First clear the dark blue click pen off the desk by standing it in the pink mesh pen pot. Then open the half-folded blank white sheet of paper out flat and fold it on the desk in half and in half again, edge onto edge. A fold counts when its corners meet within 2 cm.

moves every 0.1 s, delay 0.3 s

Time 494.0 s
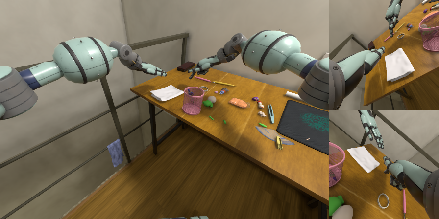C539 R549577406492599506418490557000t555604574i521602625m505540564r490538559e593532310 L487578392504600509433509426030t556396574i527356597m505346602r483355597e414536308

L497508466498502503500
L498508466498502503500e490500495
L498508466498502503500
L498508471
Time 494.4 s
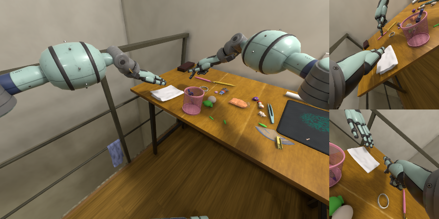C539 R549577406492599506418490557000t555604574i521602625m505540564r490538559e593532310 L486582378500600506431505428030t556396574i527356597m505346602r483355597e405536304

L498510476498501502500
L498511485
L500510492
L500511497
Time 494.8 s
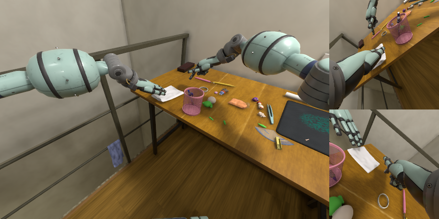C539 R549577406492599506418490557000t555604574i521603625m505540564r490538559e593532310 L484587367497600505430501429030t556396574i527356597m505346602r483355597e399536301

L500510498
L500511499
L500510499
L500510498
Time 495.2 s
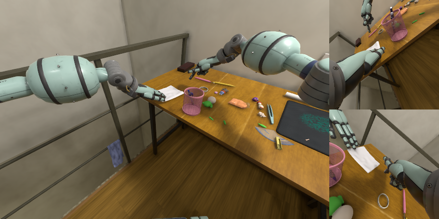C539 R549577406492599506418490557000t555604574i521603625m505540564r490538559e593532310 L484591365497600504429500429030t556396574i527356597m505346602r483355597e399538300

L500510498
L500509498
L500507499
L500505499
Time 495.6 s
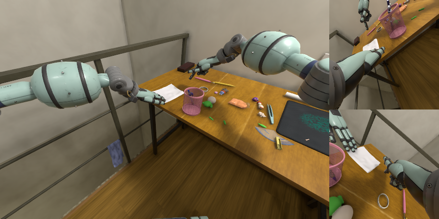C539 R549577406492599506418490557000t555604574i521603625m505540564r490538559e593532310 L484596365497600504429500429030t556396574i527356597m505346601r483355597e399540301

L500505498
L500505498
L500505498
R500499497 L500505499
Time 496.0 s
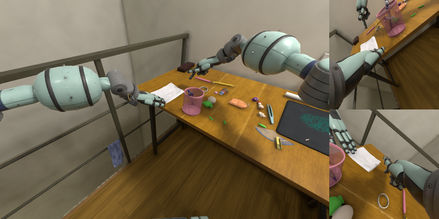C539 R549577406492599506418490557000t555604574i521603625m505540564r490538559e593532310 L484598365497600504429501429030t556396574i527356597m504345600r483355597e399542301

hold
L500504498
hold
hold
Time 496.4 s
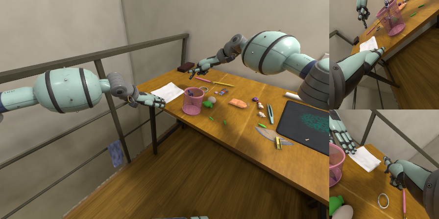C539 R549577406492599506418490557000t555604574i521603625m505540564r490538559e593532311 L484599366498600505429502429031t556396574i527356596m504344599r483355596e399543301

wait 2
L500502498
L500501498
L500499498
L500497498
L500494498
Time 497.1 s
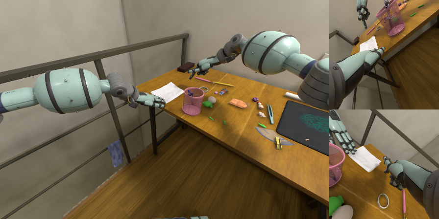C539 R549577406492599506418490557000t555604574i521603625m505540564r490538559e593532311 L484599365498600505430502429031t556396574i527356596m504344599r483355596e399543300

L500493498e507495504
L500491499e508495505
L500492499
hold
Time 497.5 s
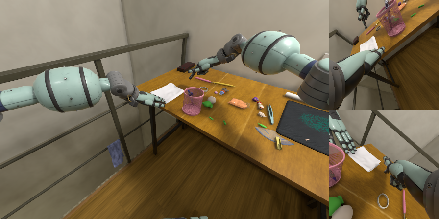C539 R549577406492599506418490557000t555604574i521603625m505540564r490538559e593532310 L484598365497600504429501429030t556396574i527356597m504345601r483355597e399541300

hold
L500502498
L500503498
L500500497
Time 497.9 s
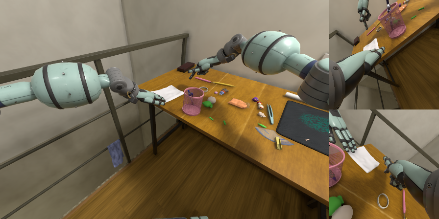C539 R549577406492599506418490557000t555604574i521603625m505540564r490538559e593532310 L484596365497600504429500429030t556396574i527356597m504346601r483355597e399539301

L500494498
L500488498
L500485499
L500483499
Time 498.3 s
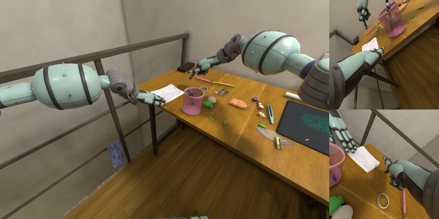C539 R549577406492599506418490557000t555604574i521603625m505540564r490538559e593532310 L484596365497600504429500429030t556396574i527356597m504346601r483355597e399540300

L501482501
L501483507
L502485514501499499500
L503488522502498498500
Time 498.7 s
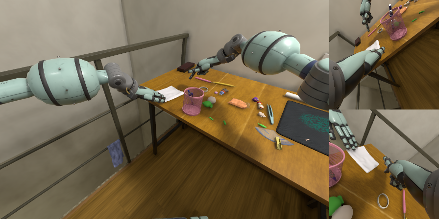C539 R549577406492599506418490557000t555604574i521604625m505540564r490538559e593532310 L484590365497600504429500429030t556396574i527356597m504346601r483355597e399537300

L503489528502498497500
L503490531502498497500e522504512
L503490532502498497500e525504513
L503490531502498497500e526506513
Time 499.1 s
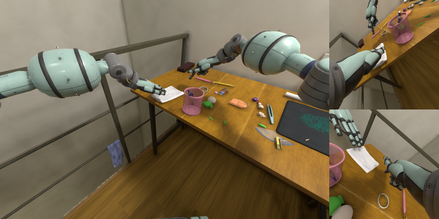C539 R549577406492599506418490557000t555604574i521604625m505540564r490538559e593532310 L485584373498600505431503428030t556396574i527356597m504346601r483355597e403536303

L502491531502498496500e528508514
L502490531502498497500e530506512
L503491531502498497500
L504490529502498497500
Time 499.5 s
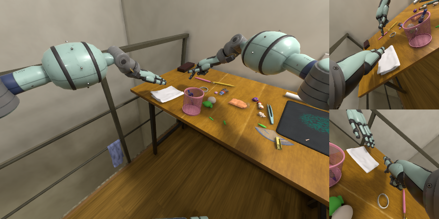C539 R549578406492599506418490557000t555604574i521604625m505540564r490538559e593532310 L487581386503600507433507426030t556396574i527356597m504346602r483355597e411537307

L503490526502498497500
L501493519502499498500
L501495511
L500498504
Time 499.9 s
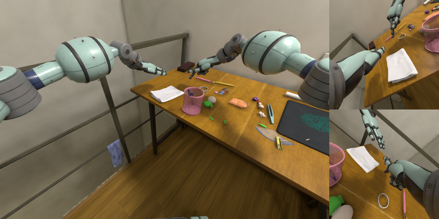C539 R549577406492599506418490557000t555604574i521604625m505540564r490538559e593532310 L488576400507599509435511425030t556396574i527356597m504346602r483355597e422537310

hold
hold
L500498497
hold
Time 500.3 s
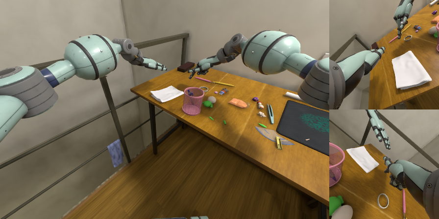C539 R549577406492599506418490557000t555604574i521604625m505540564r490538559e593532310 L488575405509599510436513424030t556396574i527356597m504346602r483355597e426537311

hold
hold
L497500494501500501500
L494502491501500502500
L489504487502500504500
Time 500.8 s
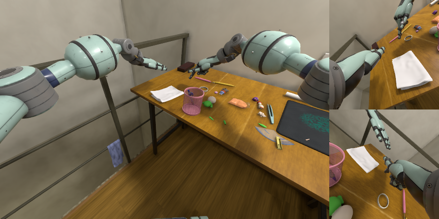C539 R549577406492599506418490557000t555604574i521604625m505540564r490538559e593532310 L489575406509599510436513424030t556396574i527356597m504346602r483355597e426537311

L486505483502501506500
L484506481502502507500
L484507479502502507500e486501496
L483509479502502507500e485498494
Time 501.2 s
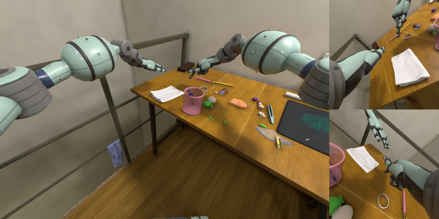C539 R549577406492599506418490557000t555604574i521604625m505540564r490538559e593532310 L485577402505599512435512425030t556396574i527356597m504346602r483355597e419537309

L482508479502502507500e486498494
L483508479501501508500e489502495
L483507479501501508500
L484507480502502507500
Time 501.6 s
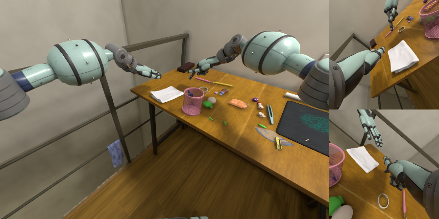C539 R549577406492599506418490557000t555604574i521604625m505540564r490538559e593533310 L478581395495599516432508427030t556396574i527356597m504346602r483355597e409535305

L484509481502502507500
L487510485501501506500
L492511490
L496512494500500502500
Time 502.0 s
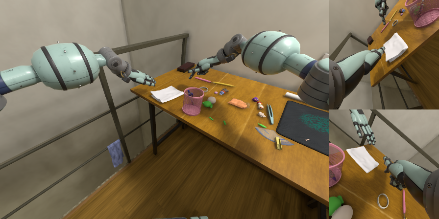C539 R549577406492599506418490557000t555604574i521604625m505540564r490538559e593532310 L470584387485597519430503429030t556396574i527356597m504346602r483355597e401534301

L499512497
L500510498
L500509498
L500507498
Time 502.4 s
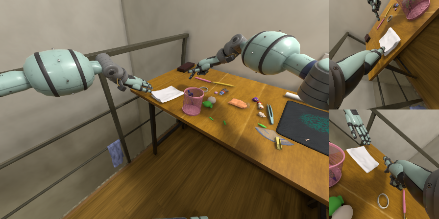C539 R549577406492599506418490557000t555604574i521604625m505540564r490538559e593532310 L467589384480596519429500429030t556396574i527356597m504346602r483355597e399536300

L500506499
L500506499
L500506498
L500506498
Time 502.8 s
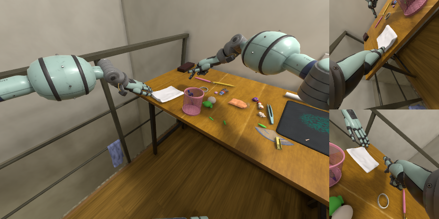C539 R549577406492599506418490557000t555604574i521604625m505540564r490538559e593532310 L467593384480596519429500429030t556396574i527356597m504346602r483355597e399538301

L500506498
L500506499
L500505499
L500504498
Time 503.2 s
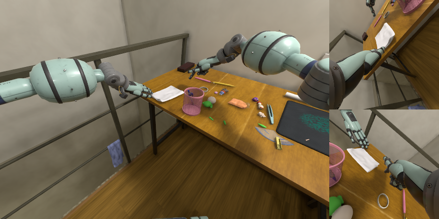C539 R549577406492599506418490557000t555604574i521604625m505540564r490538559e593532310 L467596384480596519429500429030t556396574i527356597m504346602r483355597e399539301

L500504498
L500505498
L500505498
L500504498
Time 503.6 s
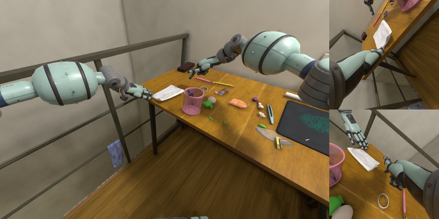C539 R549577406492599506418490557000t555604574i521604625m505540564r490538559e593532310 L467598384481596520429500429030t556396574i526356596m504346602r483355597e399540301

hold
hold
hold
hold
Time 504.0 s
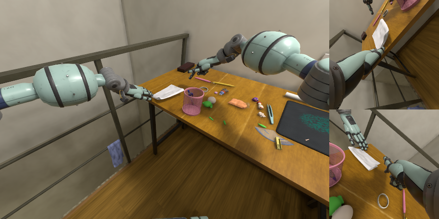C539 R549577406492599506418490557000t555604574i521604625m505540564r490538559e593532311 L467599384481596520429501429031t556396574i526355594m504346601r483355597e399541301

hold
hold
hold
hold
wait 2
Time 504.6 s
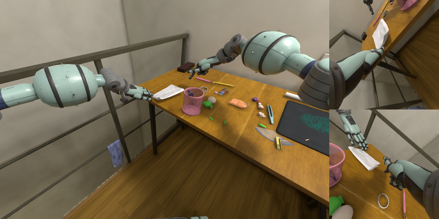C539 R549577406492599506418490557000t555604574i521604625m505540564r490538559e593532311 L467599384481596520429501429031t556396574i526355594m504346601r483355597e399541301

L500500499
L500499499e509499505
L500497498
L500496498
L500496498
L500496499
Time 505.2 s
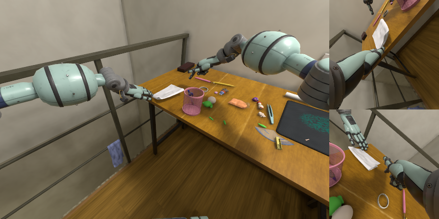C539 R549577406492599506418490557000t555604574i521604625m505540564r490538559e593532310 L467598384481596520429501429031t556396574i526355595m504346601r483355597e399540301

L500495499
L500495499
L501494498
L501493498
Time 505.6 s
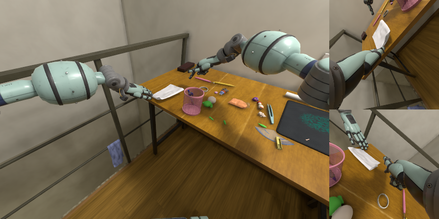C539 R549577406492599506418490557000t555604574i521604625m505540564r490538559e593532310 L467597384480596519429500429030t556396574i526356596m504346601r483355597e399539301

L501493498
L500493498
L500492498
L500492498
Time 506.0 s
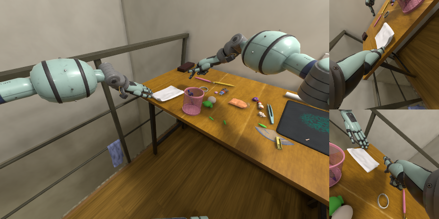C539 R549577406492599506418490557000t555604574i521604625m505540564r490538559e593532310 L467595384480596519429500429030t556396574i526356597m504346601r483355597e399538301

L500491498
L500491498
L500488499
L501487499
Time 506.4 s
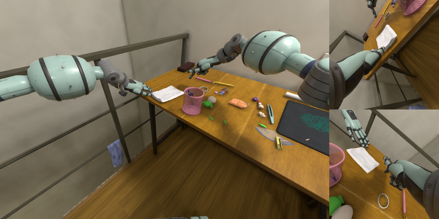C539 R549577406492599506418490557000t555604574i521604625m505540564r490538559e593532310 L467592384480596519429500429030t556396574i526356597m504346601r483355597e399537300

L503488500500500499500
L502493500
hold
L500499499
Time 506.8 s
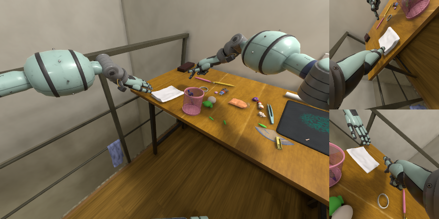C539 R549577406492599506418490557000t555604574i521604625m505540564r490538559e593532310 L467587384481596519429500429030t556396574i526356597m504346601r483355597e399535300

L500499498
L500500497
L499501497
L501498500
L505492504500500498500
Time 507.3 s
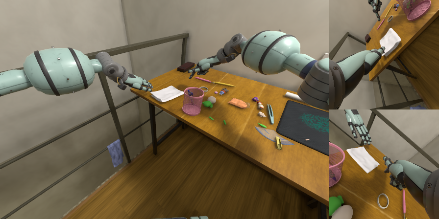C539 R549577406492599506418490557000t555604574i521604625m505540564r490538559e593532310 L468587385481596519429500429030t556396574i526356597m504346601r483355597e399535300

L511488509499499496500
L514489513498499494500
L516491515498498493500
L517491516498498493500
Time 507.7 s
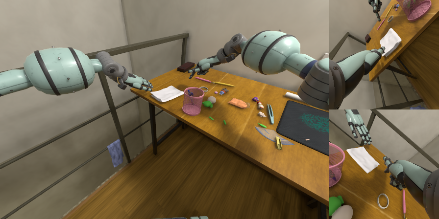C539 R549577406492599506418490557000t555604574i521604625m505540564r490538559e593532310 L469585386483597519430502429030t556396574i526356597m504346602r483355597e401535302

L517491516498498493500
L517490516499499493500
L517490516499499493500
L517490516499498493500
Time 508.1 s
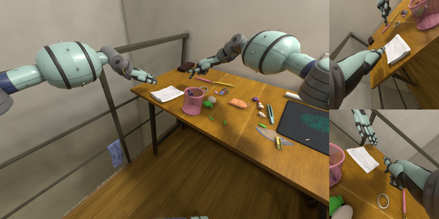C539 R549577406492599506418490557000t555604574i521604625m505540564r490538559e593532310 L476581393492599515432505427030t556396574i526356597m504346602r483355597e409536306

L516491515498498493500
L516492515498498493500
L513493511499499494500
L509495506500499496500
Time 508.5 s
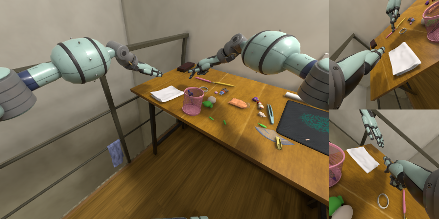C539 R549577406492599506418490557000t555604574i521604625m505540564r490538559e593532310 L483578400502599512434510425030t556396574i526356597m504346602r483355597e419537310

L504496502
hold
hold
hold
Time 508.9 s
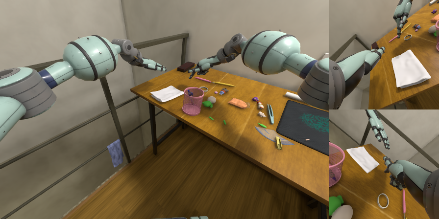C539 R549577406492599506418490557000t555604574i521604625m505540564r490538559e593532310 L488575405509599510436513424030t556396574i526356597m504346602r483355597e426538311

hold
L497500494
L494501491501501502500
L489504487502501505500
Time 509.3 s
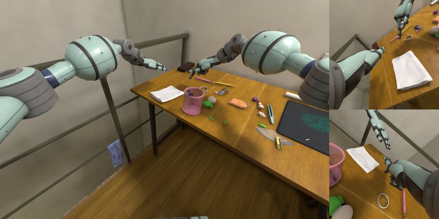C539 R549577406492599506418490557000t555604574i521604625m505540564r490538559e593532310 L489575406509599511436514424030t556396574i526356597m504346602r483355597e426538311

L485505484502501506500e489499497
L482506481502501507500
L482507480502502507500
L482508479502502507500
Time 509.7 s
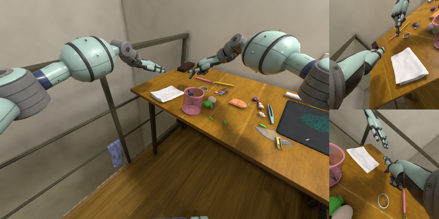C539 R549577406492599506418490557000t555604574i521604625m505540564r490538559e593532310 L484577402503599513435512425030t556396574i526356597m504346602r483355597e419537309

L482508479501502507500
L482507479501501508500
L482508479502501508500
L482508480502502507500
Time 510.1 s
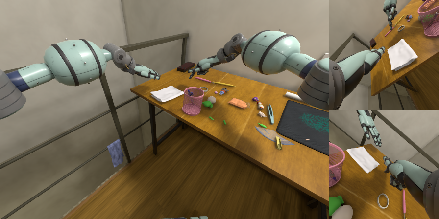C539 R549577406492599506418490557000t555604574i521604625m505540564r490538559e593532310 L476581394494599516432507427030t556396574i526356597m504346602r483355597e409535305

L483509481501502507500
L487510485501501506500
L491511490501501504500
L496512494
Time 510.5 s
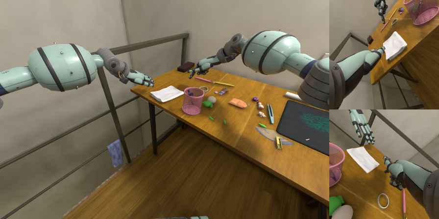C539 R549577406492599506418490557000t555604574i521604625m505540564r490538559e593532310 L468584387484597519430502429030t556396574i526356597m504346602r483355597e401535301

L498512497e506505504
L500511498e508507506
L500509499e507508505
L500507499
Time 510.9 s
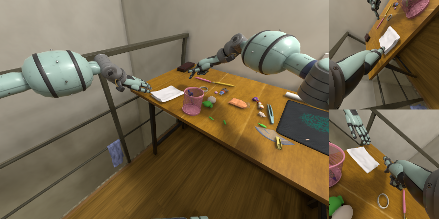C539 R549577406492599506418490557000t555604574i521604625m505540564r490538559e593532310 L466589384481596520429500429030t556396574i526356597m504346602r483355597e398536300

L500507498
L500506498
L500506498
L500506499
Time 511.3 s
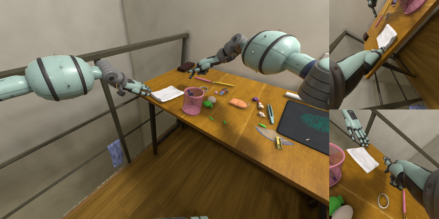C539 R549577406492599506418490557000t555604574i521604625m505540564r490538559e593532310 L466593384481596520429500429030t556396574i526356597m504346602r483355597e398537300

L500505499
L500505498
L500505498
L500504498
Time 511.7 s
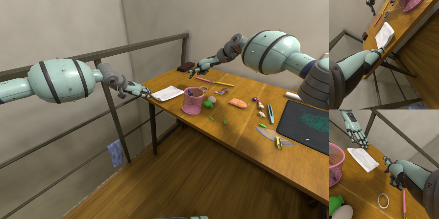C539 R549577406492599506418490557000t555604574i521604625m505540564r490538559e593532310 L466596385481596520429500429030t556396574i526356597m504346602r483355597e399539300

L500504498
L499504498
L499504498
hold
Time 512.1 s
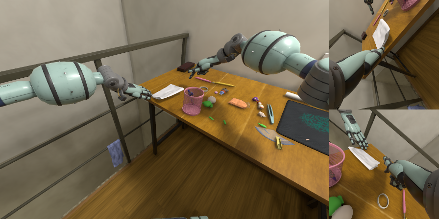C539 R549577406492599506418490557000t555604574i521604625m505540564r490538559e593532310 L466598385481596520429500429030t556396574i526356596m504346602r483355597e398540300

L500503499
L500503499
hold
hold
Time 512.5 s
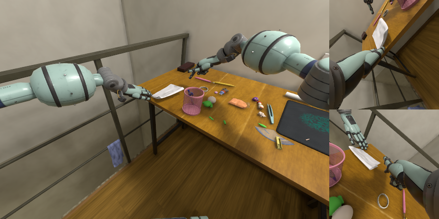C539 R549577406492599506418490557000t555604574i521604625m505540564r490538559e593532311 L466598385482596520429501430031t556396574i526355595m504346601r483355597e398540300

hold
hold
hold
hold
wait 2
